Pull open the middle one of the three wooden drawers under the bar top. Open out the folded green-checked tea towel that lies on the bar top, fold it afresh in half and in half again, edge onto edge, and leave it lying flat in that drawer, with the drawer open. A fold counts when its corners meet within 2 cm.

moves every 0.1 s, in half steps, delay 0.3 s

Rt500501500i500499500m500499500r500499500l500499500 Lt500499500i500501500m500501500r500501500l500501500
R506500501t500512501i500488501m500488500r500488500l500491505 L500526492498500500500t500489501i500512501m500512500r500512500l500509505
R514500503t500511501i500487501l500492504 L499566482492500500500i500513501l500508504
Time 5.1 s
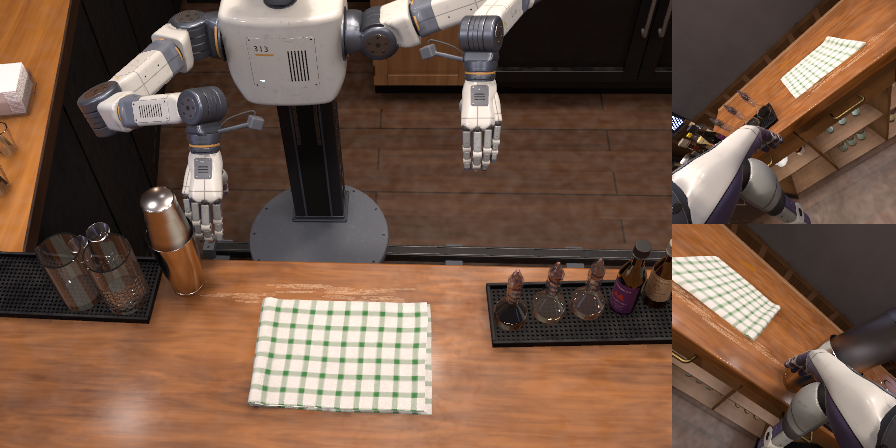C552 R414824513500600500494500400096t515488623i521606624m504606625r487607622l472604602e350810576 L539816545500600500505500600096t515512623i521394624m504394625r487393622l472396602e574793641

R524500505t500514501i500487501m500488500r500489500 L499598473487500502500t500485501i500513501m500512500r500512500
R530500504t500513500i500488500m500488500r500488500l501490504 L501606472487500502500t500487500i500512500m500512500r500512500l501510504
R526500505t500513500i500489500m500488500r500488500l500487502 L501590476488500500500t500487500i500511500m500512500r500512500l500513502
R518500503t500510500i500491500m500488500r500488500l500491501 L498564481490500500500t500489500i500510500m500512500r500512500l500512501
R511500504t500512500i500496500m500497500r500494500 L496548487492500500500t500494500i500501500m500501500r500506500l500505500
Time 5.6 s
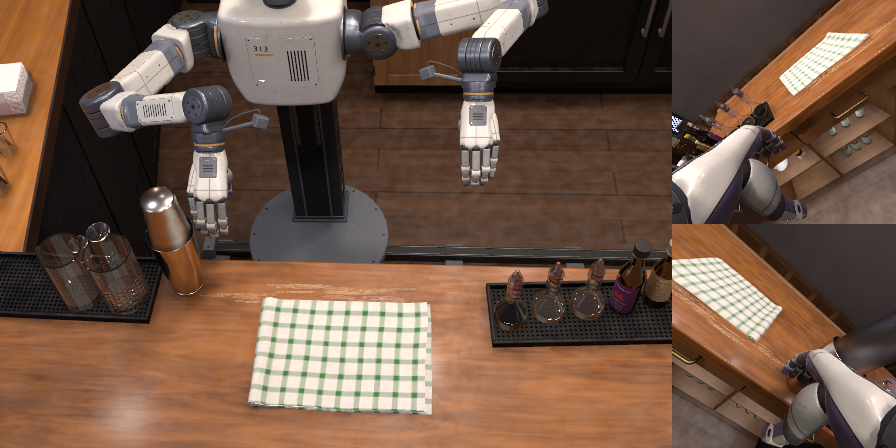C552 R417824513500600500494500400075t515502624i521591626m504593625r488594622l473594608e351810575 L539830541499600494505506600074t515498624i521409626m504407625r488407622l472406608e577801640

R510500502t500503500i500497500m500496500r500497500l500499499 L496546487494500499500t501480497i500508499m500504499r500505500l500502499e505542495
R512500502t501512498i500492499m500496499r500499500l500499500 L499552484492500498500t500498500i500503500m500502500l500501500e496466511
R516500503t500497500i500499500m500498500 L500572478488500500500t501483497i500513498m500509499e495450515
R515500505 L501590476484500501500t499508501i500499500m500503500
L498600469479500502500m500501500
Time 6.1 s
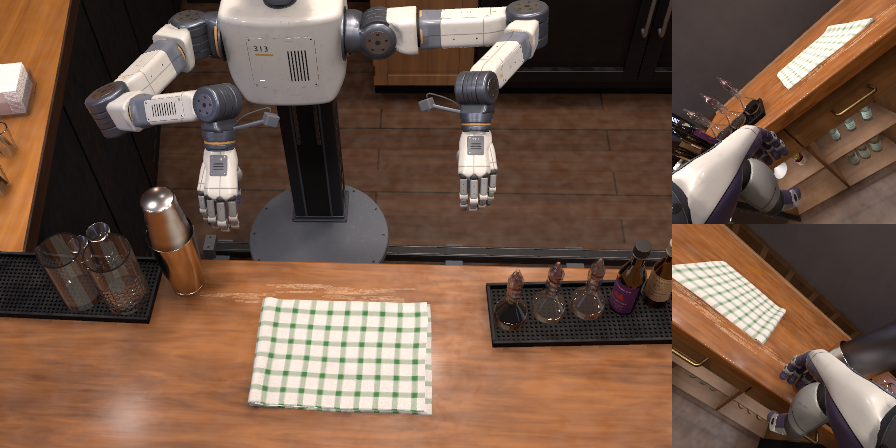C552 R422824514500600500494500400048t515517624i521579626m504581625r488581622l473582609e354809574 L538846536499599486505514599042t516478623i521422625m504419625r488421622l473419609e580819638

L499598463475500501500
L497588461469500502500
R500500500 L487568463463500501500
L454540473465500501500
L423518479467500502500
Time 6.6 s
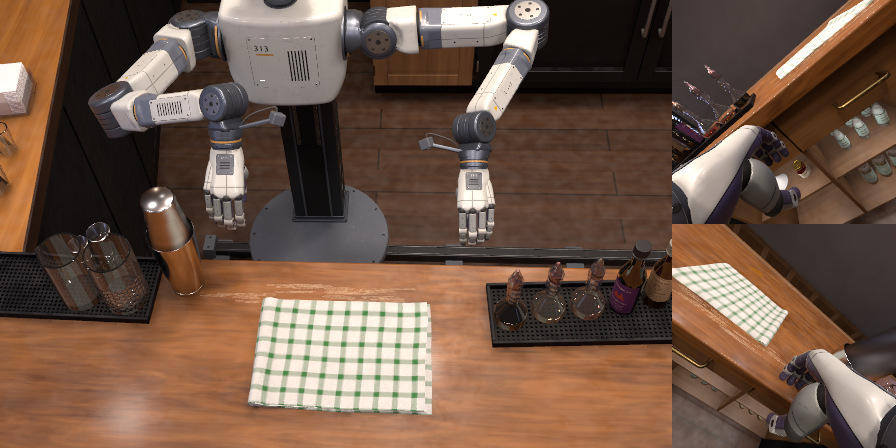C552 R424824515500600500494500400049t515515624i521579626m504579625r488580622l473582609e356808573 L538870528498595469505531595045t515483624i521423625m504423625r488422622l473420609e580819638

L403506485471500501500
L396502490476500499500
L394502492478500500500
L393504494477500502500
L393504494475500501500
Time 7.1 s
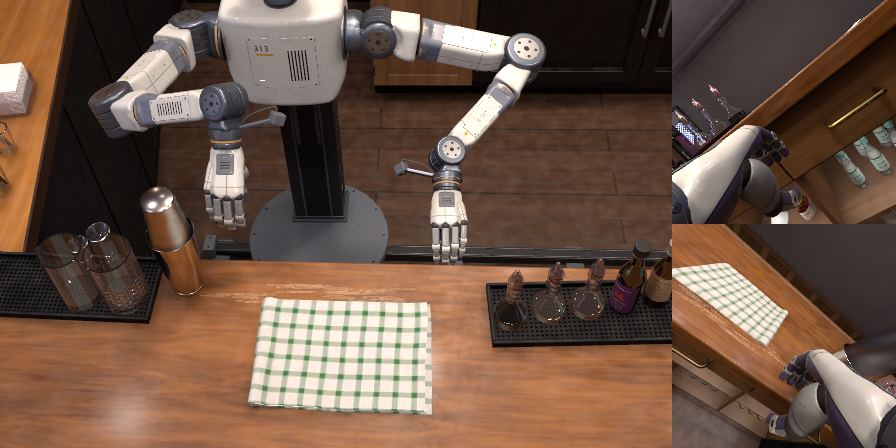C552 R424824515500600500494500400050t515515624i521579626m504579625r488580622l473582609e356808573 L519877521497582442505558582046t515484624i521423625m504423625r488422622l473420609e577847631

L396506492473500501500e425614467
L405508488469500502500e419604476
L422512483463500501500
L443518481461500501500
L459522482461500503500
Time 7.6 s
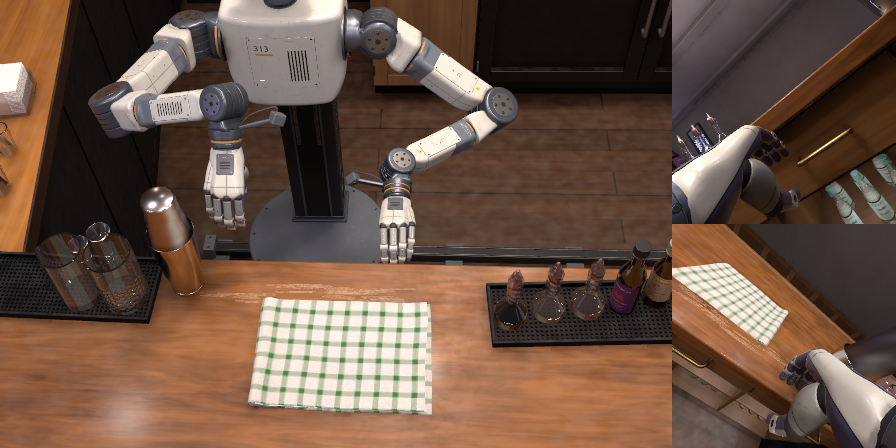C552 R424824515500600500494500400050t515515624i521579626m504579625r488580622l473582609e357808573 L492877518496566425503575566046t515484624i521423625m504423625r488422622l473420609e559878623

L473524481461500503500e432562526
L481528482463500501500
L487526483469500500500
L490520486476502499500
L495510493486502499500
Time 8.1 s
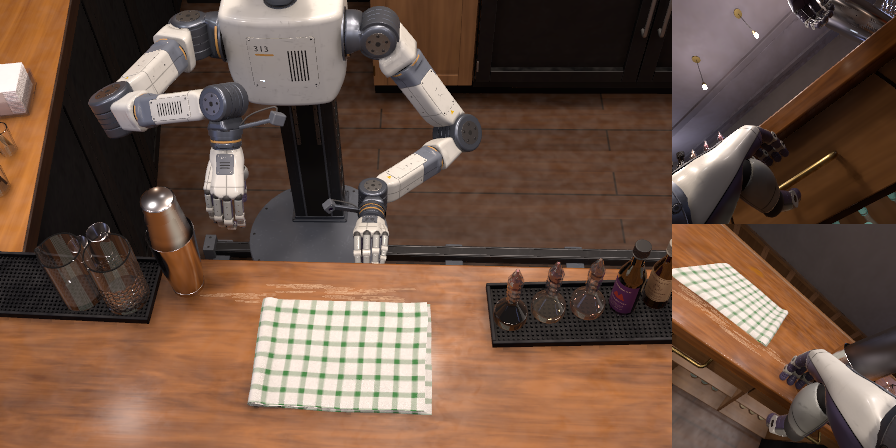C552 R424824515500600500494500400050t515515624i521579626m504579625r488580622l473582609e356808573 L481882513495537407501593537046t515484624i521423625m504423625r488422622l473420609e540896627

L498502498494500501500
L500500500
hold
Lt500499500i500501500m500501500r500501500
L500500488t500495500i500504500m500504500r500505500l500504500
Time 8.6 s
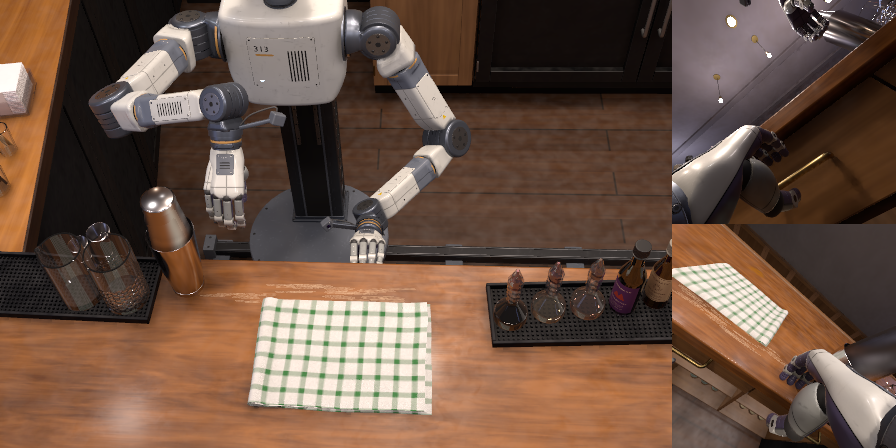C552 R424824515500600500494500400050t515515624i521579626m504579625r488580622l473582609e356808573 L480884511494526404501597526046t515484624i521423625m504423625r488422622l473420609e536898627

L498502467
L495504452t500495500i500504500m500504500r500505500l500504500
L495506452t500496500i500504500m500504500r500505500l500504500
L496506456t500496500i500504500m500504500r500505500l500504500
L497504463t500496500i500504500m500504500r500505500l500504500
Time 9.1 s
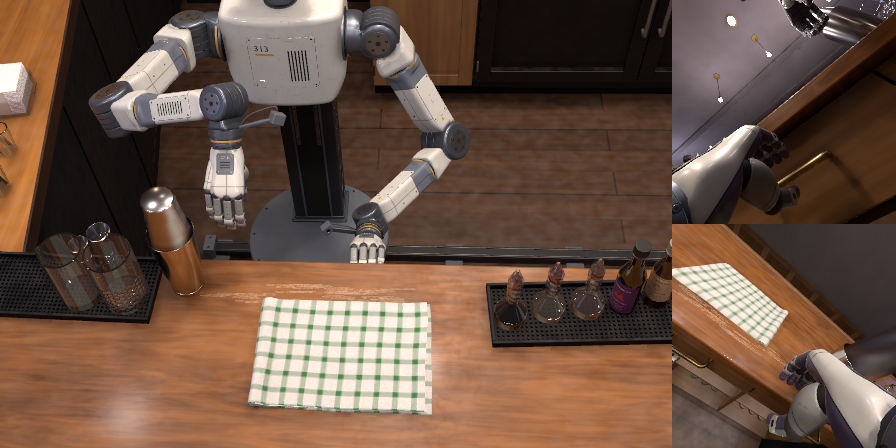C552 R424824515500600500494500400050t515515624i521579626m504579625r488580622l473582609e356808573 L479885505494526404501597526038t515480624i521426625m504427625r488427622l473424609e534898623

L499502475t500496500i500504500m500504500r500505500l500505500
Lt500496500i500504500m500504500r500505500l500505500
Lt500496500i500504500m500504500r500505500l500505500
Lt500496500i500504500m500504500r500505500l500505500
Lt500496500i500504500m500504500r500505500l500505500
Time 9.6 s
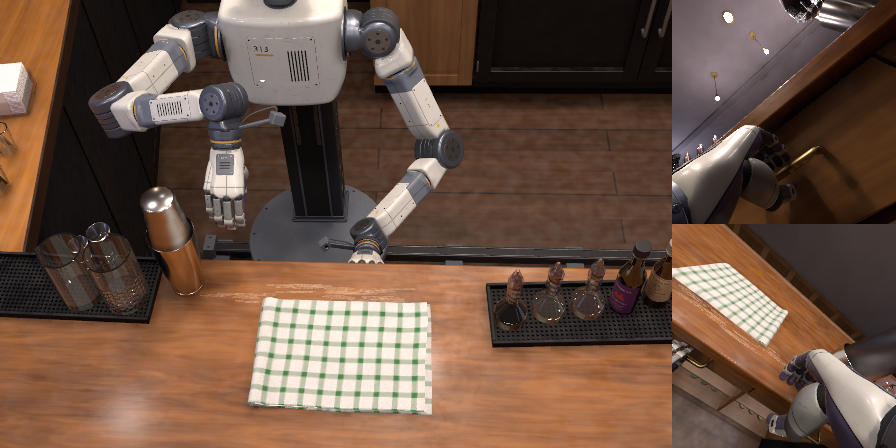C552 R424824515500600500494500400050t515515624i521579626m504579625r488580622l473582609e357808573 L479886497495526404501597526027t515475624i521432625m504432625r488434622l472430609e531898617

Lt500496500i500504500m500504500r500505500l500506500
Lt500496500i500504500m500504500r500505500l500506500
Lt500496500i500504500m500504500r500505500l500506500
Lt500495500i500504500m500504500r500505500l500506500
Lt500495500i500505500m500505500r500505500l500506500
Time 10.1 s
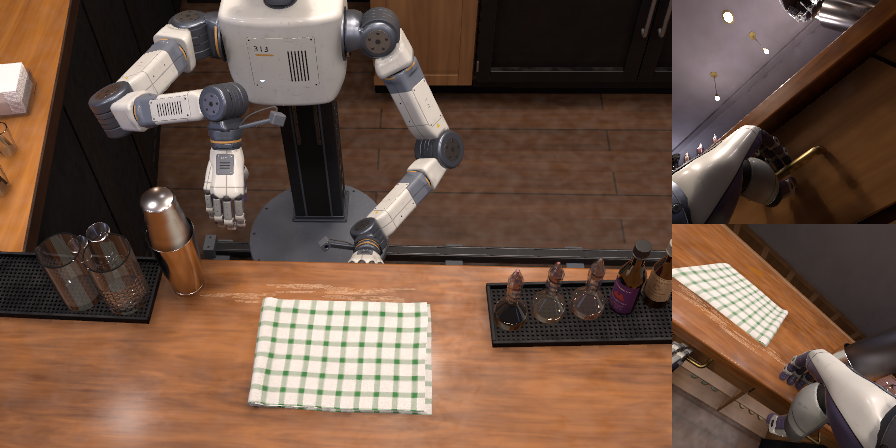C552 R424824515500600500494500400050t515515624i521579626m504579625r488580622l473582609e356808573 L478886497494526404501597526014t515468624i521439625m504439625r488442622l472439609e531898617

L500500510t500499500i500505500m500505500r500501500
L501500529t500501500i500505500m500505500
L502500551i500505500m500505500
L505500570t501488496i500505498m500503498r501505498l501501500
L506500585t503471489i499513494m500507496r501507497
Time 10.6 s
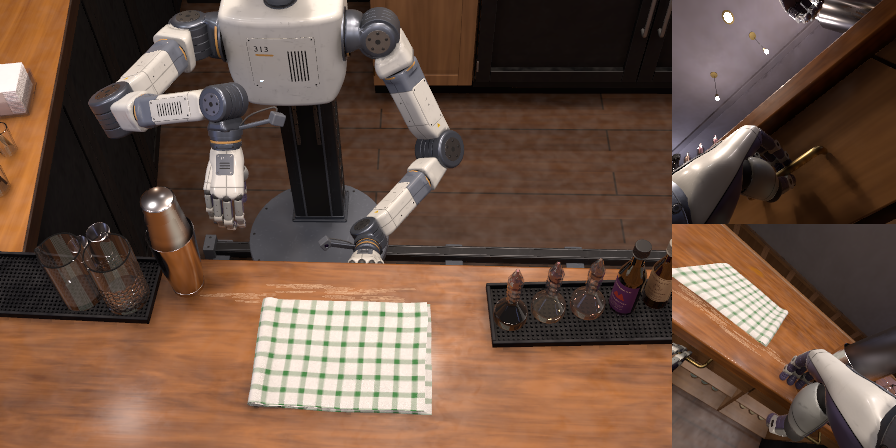C552 R424824514500600500494500400050t515515624i521579626m504579625r488580622l473582609e356808573 L478886498494526404501597526006t515466625i521445626m504445626r487444623l472447610e531898617

L506502595t505459478i498520489m501510493r501508497
L505500601t506458477i498521489m501512493r501508496
L507500603i498521489m501512493r501509496l500503499
L506498605
L506498605r501508497l501504499
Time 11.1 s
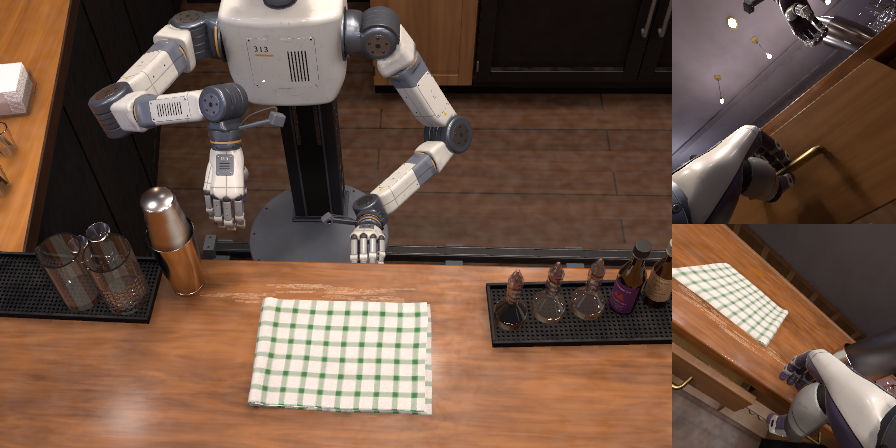C552 R424824514500600500494500400050t515515624i521579626m504579625r488580622l473582609e356809573 L480886521495526404502597526001t515462624i522447625m504446625r487444623l473447610e539898635

L507498603
L507498601
L507500603
L507500601
L506498595
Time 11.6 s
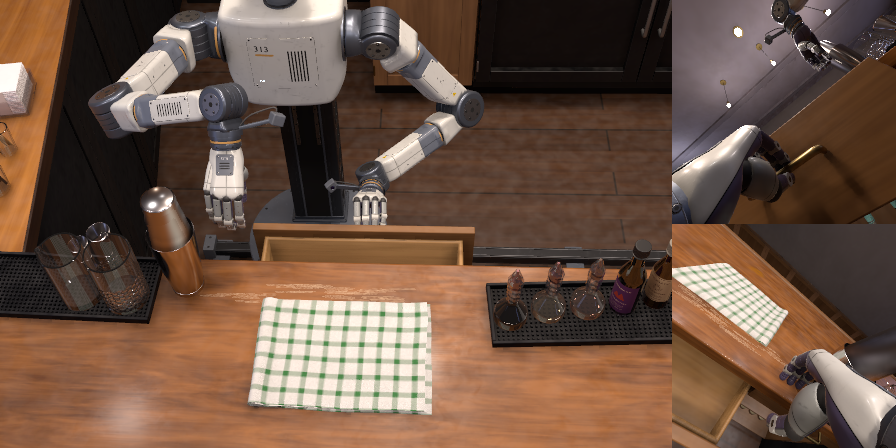C552 R424824514500600500494500400050t515515624i521579626m504579625r488580622l473582609e356809573 L482886547495526404502597526000t515463624i521448624m504447625r487445622l473448610e548892654

L504498584
L505498570
L504498556
L503498537
Lt505460477i499519491m500510495
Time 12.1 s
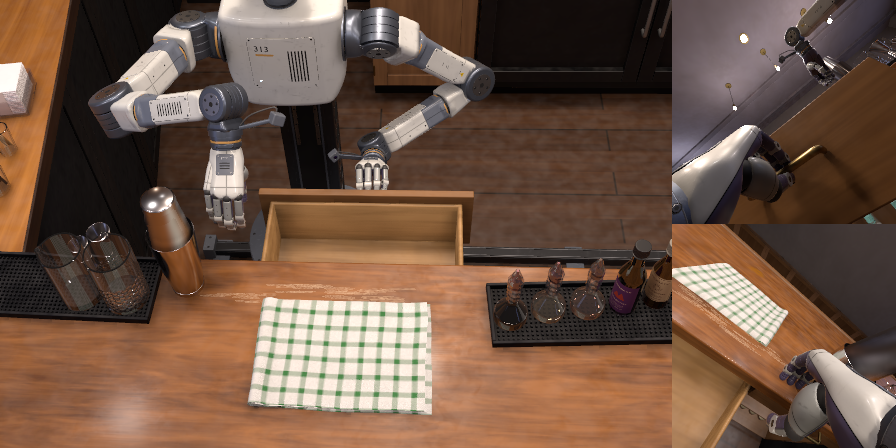C552 R424824515500600500494500400050t515515624i521579626m504579625r488580622l473582609e356809573 L484886570495526404503597526000t515463624i521448624m504447624r487445622l473448610e556882668

hold
hold
hold
Lt503470486i500513494m501506497r501505498l501502499
Lt501491497i500504498m501502499r500501499l500501500
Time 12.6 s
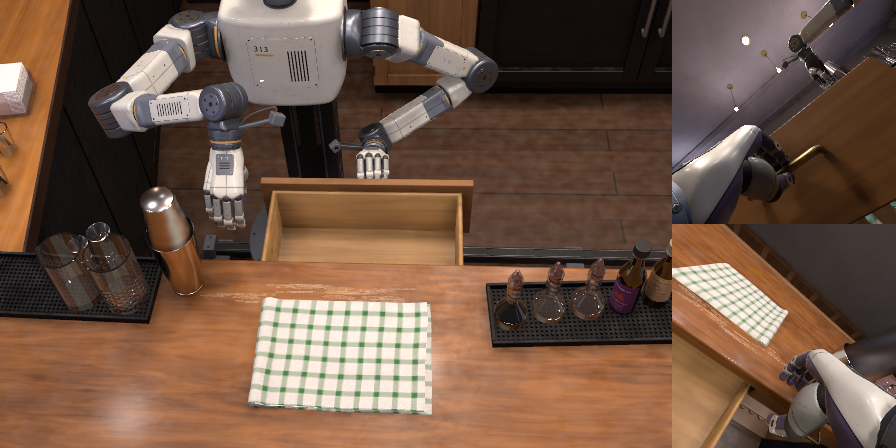C552 R424824515500600500494500400050t515515624i521579626m504579625r488580622l473582609e356808573 L484886575495526403502597526000t515463624i521448624m503448624r487446622l472448610e557880670

Lt500501500i499499500m500499500r500499500l500499500
Lt500503500i499497500m500496500r500496500l500498500
Lt500504500i500494500m499493500r500495500l500492500
Lt500516499i500483500m500481500r500486499l500473499
Lt500520499i500480501m501484500r500482499l500480500
Lt500513500m501486501l500488500
Lt500504500l500495499
